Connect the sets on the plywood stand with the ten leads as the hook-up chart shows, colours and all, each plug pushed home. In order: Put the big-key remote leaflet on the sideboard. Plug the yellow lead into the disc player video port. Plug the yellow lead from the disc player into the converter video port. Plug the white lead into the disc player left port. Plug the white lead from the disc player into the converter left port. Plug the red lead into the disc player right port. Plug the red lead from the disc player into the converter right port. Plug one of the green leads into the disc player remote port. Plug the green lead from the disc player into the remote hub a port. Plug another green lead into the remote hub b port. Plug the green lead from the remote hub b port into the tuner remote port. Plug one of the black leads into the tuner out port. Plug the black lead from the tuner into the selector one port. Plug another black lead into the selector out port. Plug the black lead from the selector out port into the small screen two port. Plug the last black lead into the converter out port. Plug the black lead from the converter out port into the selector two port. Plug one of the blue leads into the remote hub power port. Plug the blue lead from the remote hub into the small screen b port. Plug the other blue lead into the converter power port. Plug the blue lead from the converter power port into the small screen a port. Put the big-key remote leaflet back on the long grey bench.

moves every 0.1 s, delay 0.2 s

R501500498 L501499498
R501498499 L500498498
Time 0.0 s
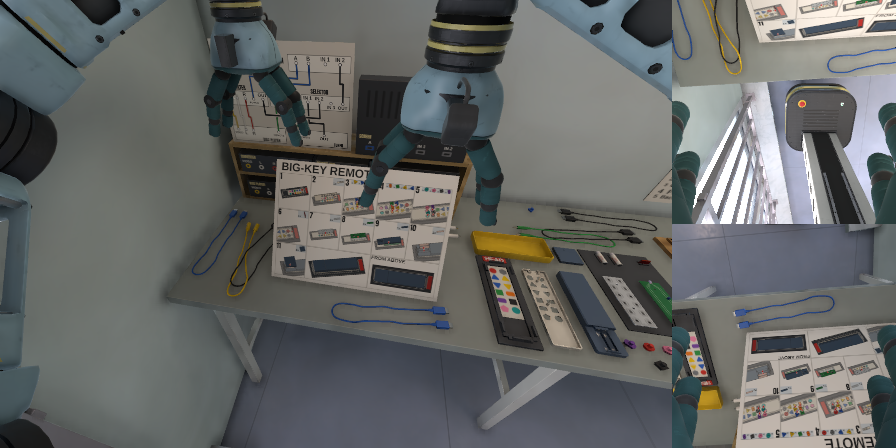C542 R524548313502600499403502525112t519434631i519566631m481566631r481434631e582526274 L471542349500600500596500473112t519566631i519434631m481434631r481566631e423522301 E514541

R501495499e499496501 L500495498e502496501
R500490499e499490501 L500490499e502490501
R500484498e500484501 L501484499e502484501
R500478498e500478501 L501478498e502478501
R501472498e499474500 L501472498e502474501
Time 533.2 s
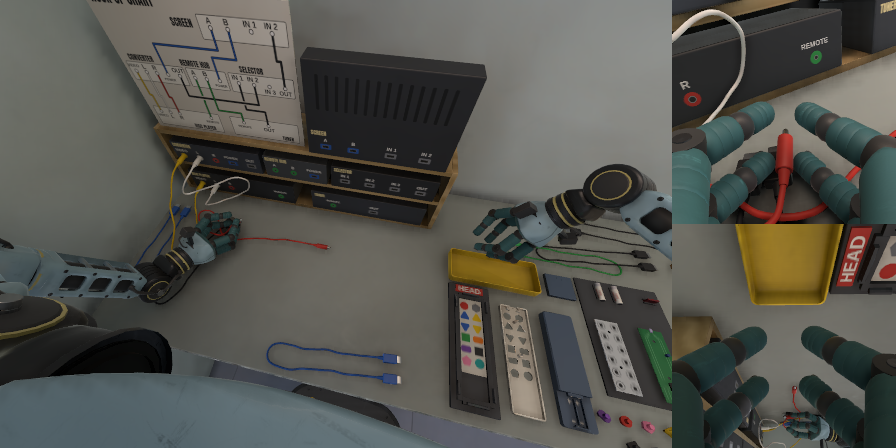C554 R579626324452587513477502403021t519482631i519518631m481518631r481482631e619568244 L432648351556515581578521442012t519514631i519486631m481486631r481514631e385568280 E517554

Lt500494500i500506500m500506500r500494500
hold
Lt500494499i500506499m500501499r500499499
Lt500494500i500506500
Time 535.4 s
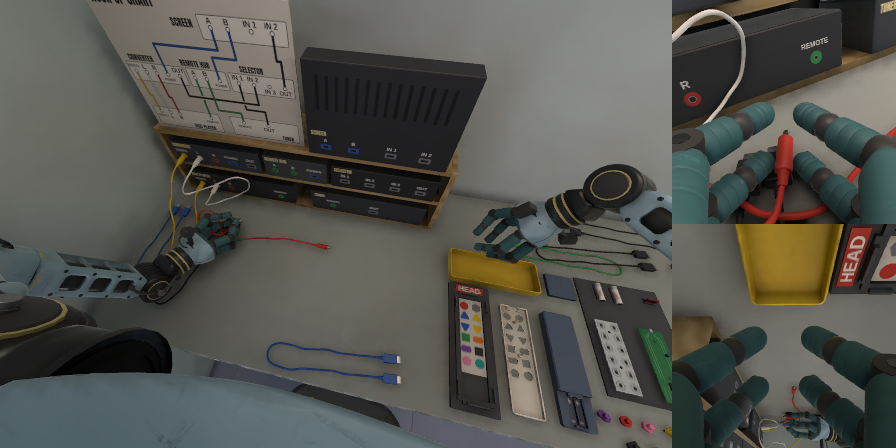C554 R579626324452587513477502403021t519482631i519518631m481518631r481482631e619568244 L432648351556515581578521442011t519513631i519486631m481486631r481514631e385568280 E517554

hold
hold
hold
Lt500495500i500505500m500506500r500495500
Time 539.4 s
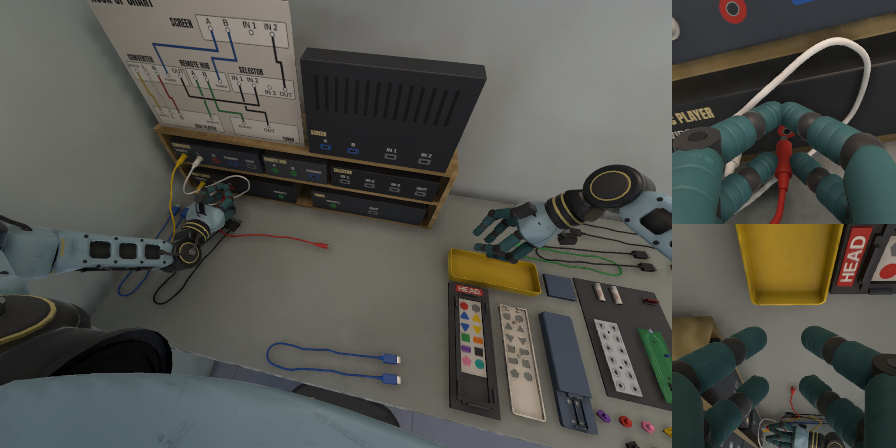C555 R579626324452587513477502403021t519482631i519518631m481518631r481482631e619568244 L424642373514518597595526482000t519503632i519493632m481489631r481511631e388568285 E517554

hold
L501500500
hold
L501500501500501500500
L501501501
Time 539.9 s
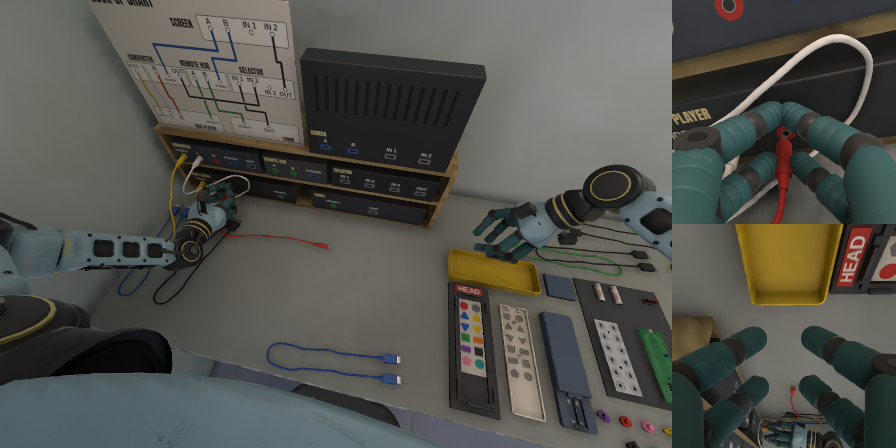C554 R579626324452587513477502403021t519482631i519518631m481518631r481482631e619568244 L424642374514518597595526482000t519503632i519493632m481489631r481511631e388569285 E517554

L501501501
L501501501500501500500
hold
hold
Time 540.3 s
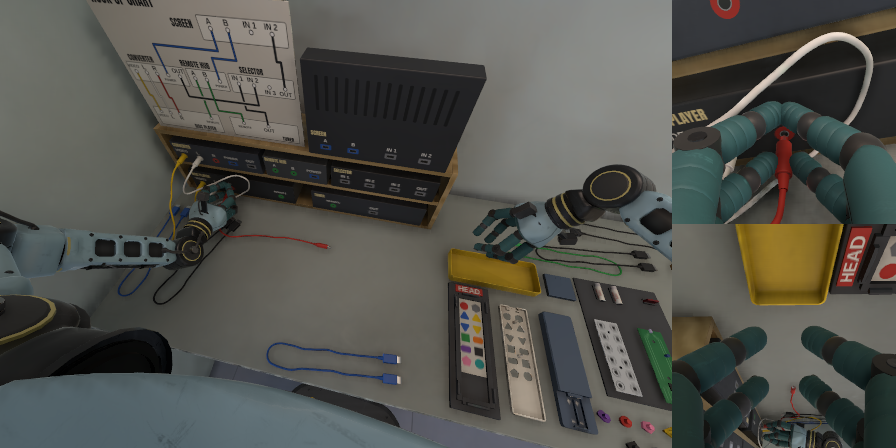C555 R579626324452587513477502403021t519482631i519518631m481518631r481482631e618568244 L425643374515518597595526481000t519503632i519493632m481489631r481511631e389569285 E517554

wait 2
L500499500
L500498500
L500498501
L501498501
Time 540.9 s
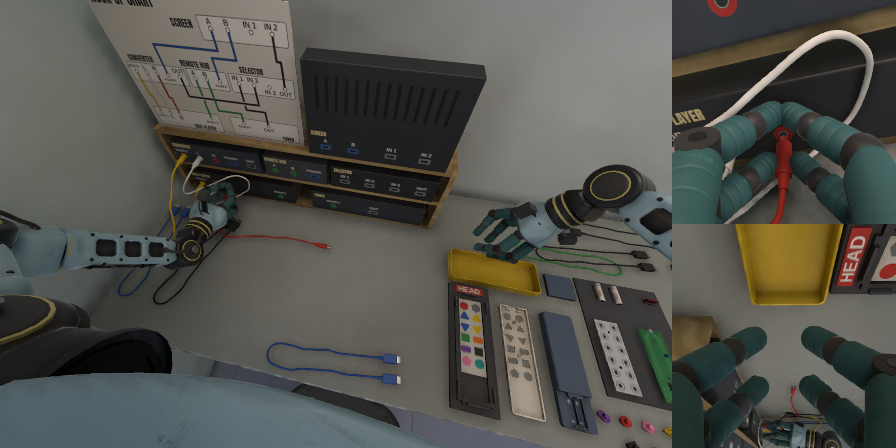C555 R579626324452587513477502403021t519482631i519518631m481518631r481482631e618568244 L425643375515518597594526480000t519503632i519493632m481489631r481511631e389569286 E517554

L501499502
L501499502
L501499502
L501499502
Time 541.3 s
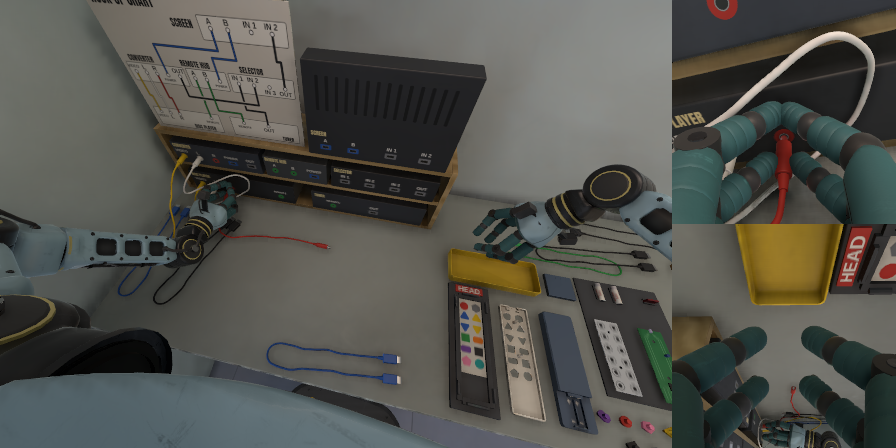C554 R579626324452587513477502403021t519482631i519518631m481518631r481482631e618568244 L425643376515518597594526480000t519503632i519493632m481489631r481511631e389569286 E517554

L501500502
L500499499
hold
L500499499
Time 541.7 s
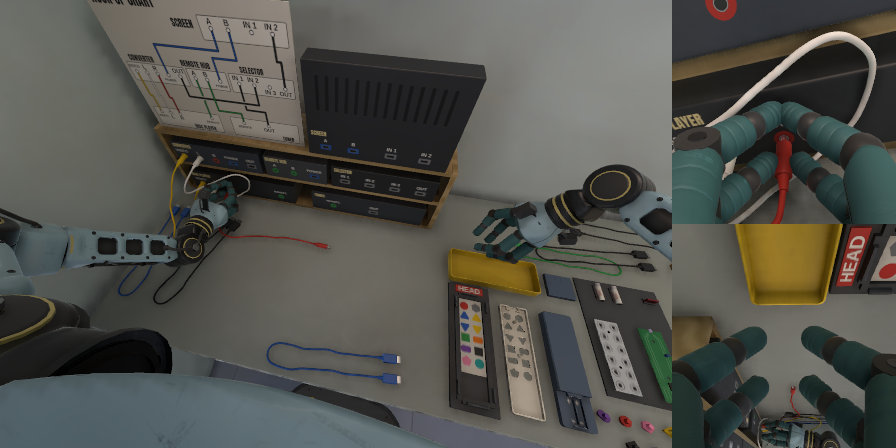C554 R579626324452587513477502403021t519482631i519518631m481518631r481482631e619568245 L425643376515518597594526480000t519503632i519493632m481489631r481511631e389569286 E517554

hold
hold
hold
L500500499
Lt500481489i500529482m500526486r500474486
